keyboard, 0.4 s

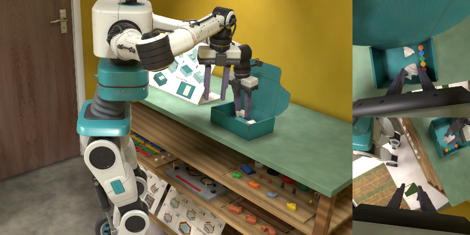R 145 461 1250, -1 100 9, 100 0 10, 43. L 301 636 1542, 13 99 11, 62 0 -79, 43. Base. Camera 722, 2 40 92, 100 -4 0

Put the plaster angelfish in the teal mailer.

L> f56 x10
